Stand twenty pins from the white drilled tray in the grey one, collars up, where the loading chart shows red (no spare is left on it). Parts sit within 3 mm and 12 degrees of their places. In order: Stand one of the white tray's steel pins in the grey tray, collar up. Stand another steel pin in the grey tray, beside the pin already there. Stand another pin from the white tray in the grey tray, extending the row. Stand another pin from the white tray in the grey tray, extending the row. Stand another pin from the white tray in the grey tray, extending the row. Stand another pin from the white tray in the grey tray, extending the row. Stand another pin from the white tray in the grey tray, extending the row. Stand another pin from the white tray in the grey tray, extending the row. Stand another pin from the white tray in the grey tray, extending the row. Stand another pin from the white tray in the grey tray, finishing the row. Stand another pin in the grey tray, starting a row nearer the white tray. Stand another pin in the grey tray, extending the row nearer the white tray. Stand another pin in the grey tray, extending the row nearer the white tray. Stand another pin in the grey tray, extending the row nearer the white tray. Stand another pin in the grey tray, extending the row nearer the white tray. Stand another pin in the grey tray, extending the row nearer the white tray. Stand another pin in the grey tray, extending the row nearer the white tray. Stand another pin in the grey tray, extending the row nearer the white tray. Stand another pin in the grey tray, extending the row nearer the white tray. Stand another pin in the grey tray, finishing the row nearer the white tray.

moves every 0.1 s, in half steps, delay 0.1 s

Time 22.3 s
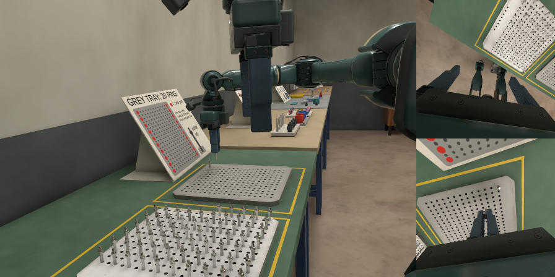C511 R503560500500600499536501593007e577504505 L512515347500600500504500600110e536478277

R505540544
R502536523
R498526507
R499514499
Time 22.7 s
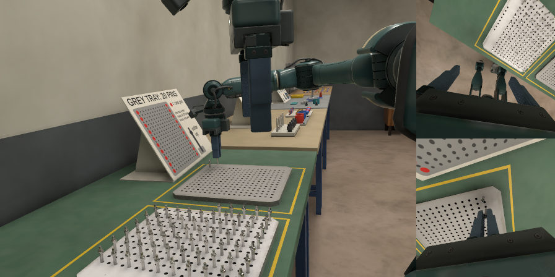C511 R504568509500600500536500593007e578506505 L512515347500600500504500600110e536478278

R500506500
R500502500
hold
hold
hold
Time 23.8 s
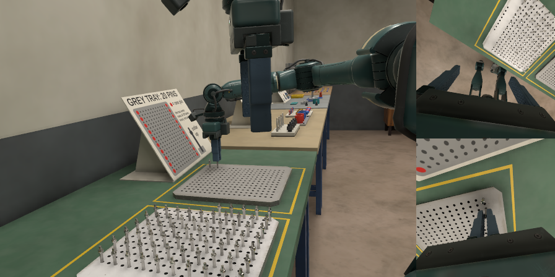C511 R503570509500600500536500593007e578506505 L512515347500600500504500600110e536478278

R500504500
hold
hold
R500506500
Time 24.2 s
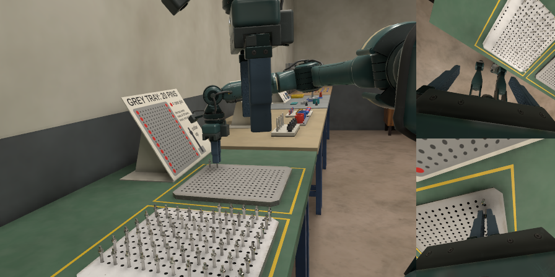C511 R503571509500600500536500593007e578507505 L512515347500600500504500600110e536478278

R500510500500500500514
R500508500500500500513
hold
hold
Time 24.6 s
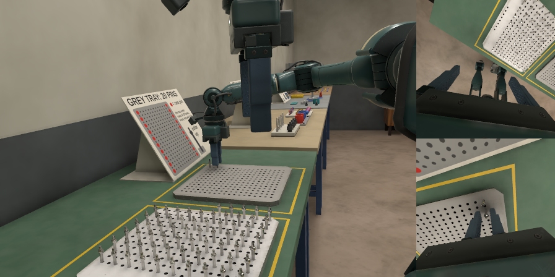C511 R503572509500600500536500593020e577507505 L512515347500600500504500600110e536478278

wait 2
R500486500
R500470500
R500464494
R501466483
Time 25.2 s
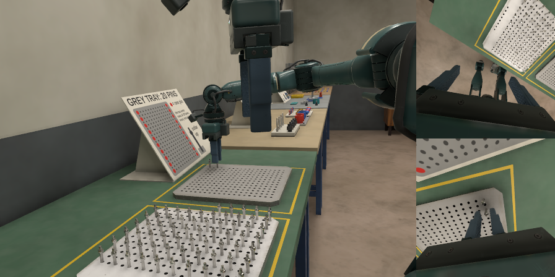C511 R503569509500600500536500593020e578506505 L512515347500600500504500600110e536478278

R500476456
R501486431
R499492411e490492498
R499496398
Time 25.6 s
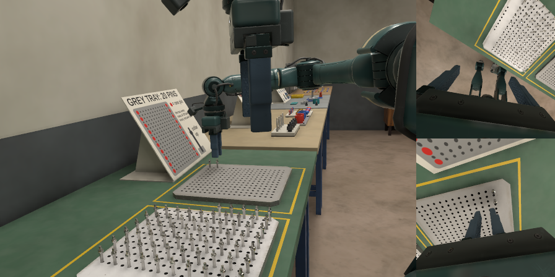C511 R503563497500600500536500593020e578504505 L512515347500600500504500600110e536478278

R496500392500500500500
R496504395
R496504395
R495502394
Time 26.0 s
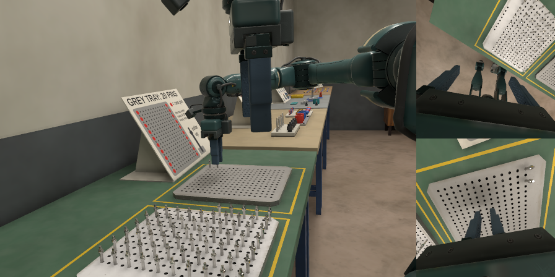C511 R503564474500600501536500593020e571505502 L512515347500600500504500600110e536478278

R496500392
R497500394e450500472
R497500394e443496465
R494500396
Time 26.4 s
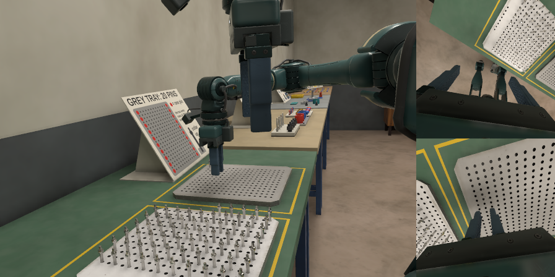C511 R502564449500600500536500593020e559505495 L512515347500600500504500600110e536478278

R495498394
R497498394500502500500
R497502405
R496504422
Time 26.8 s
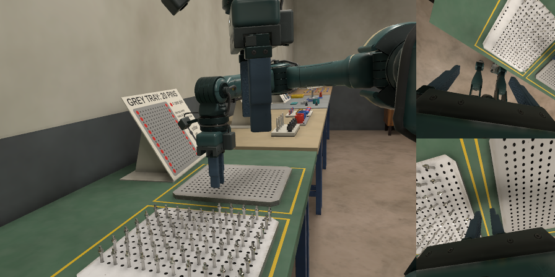C511 R501563429500600501537499593020e549506487 L512515347500600500504500600110e536478278

R498508448
R501512472
R500512489
R500508497
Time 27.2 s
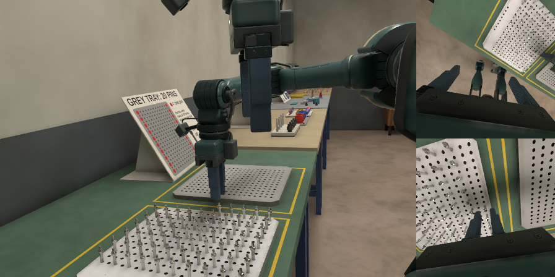C511 R501566416500600501537499593020e542508479 L512515347500600500504500600110e536478278

hold
hold
hold
R500516503
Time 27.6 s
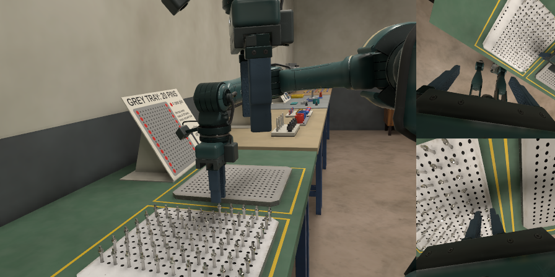C511 R501566416500600500537500593020e542508479 L512515347500600500504500600110e536478278

R500532503500500500495
R500530500
R499516499
R500508500
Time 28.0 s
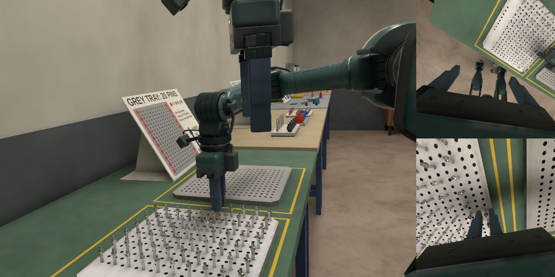C511 R501572416500600501537500593015e542511479 L512515347500600500504500600110e536478278

hold
hold
R500500500500500500485
hold
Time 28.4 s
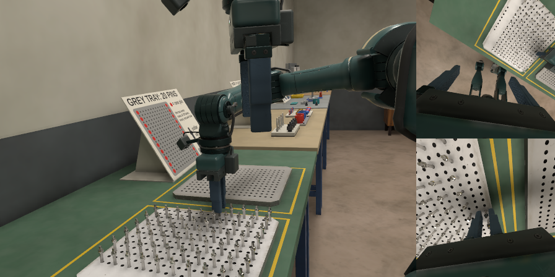C511 R501572416500600501537500593015e542511479 L512515347500600500504500600110e536478278

hold
hold
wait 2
R500486500
R499472501
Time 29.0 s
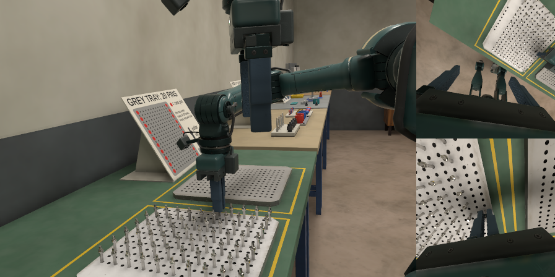C511 R501572416500600501537500593007e542510479 L512515347500600500504500600110e536478278

R498460504
R498452510
R502454528
R506466548e527480532
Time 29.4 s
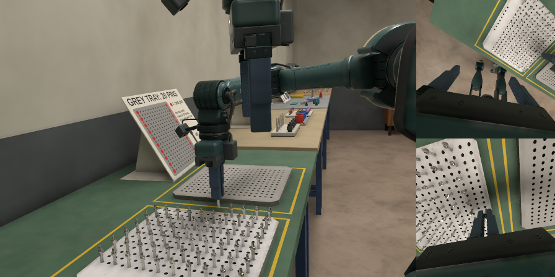C511 R501564417500600501537500593007e542507480 L512515347500600500504500600110e536478278

R510480570e541484544
R509490587e553492552
R509496598e560496553
R509500601e559494546
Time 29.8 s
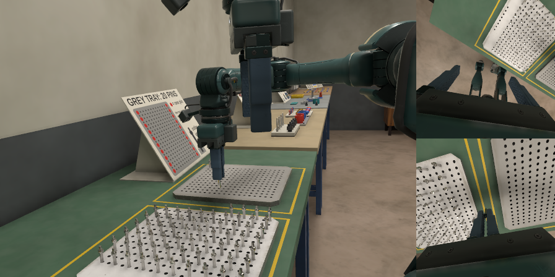C511 R503558435500600500537500593007e555504492 L512515347500600500504500600110e536478277

R510500602e561496542
R511498604
R511498601500498500500
R511498601
